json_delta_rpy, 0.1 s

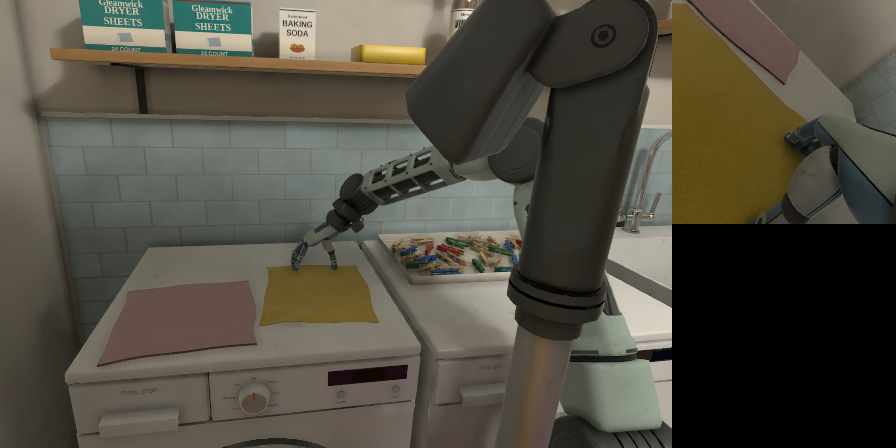R 862 263 862, 1 2 -100, 5 100 2, 81, tips 13 -8 103, 18 89 104, 4 90 105, -11 90 102, -24 88 86. Camera -96 398 1294, 93 -18 -31, -18 -98 3

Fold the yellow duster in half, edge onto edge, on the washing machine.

{"arm": {"middle": {"middle_x": 1.7, "middle_y": -0.6, "middle_z": 0.1}}}
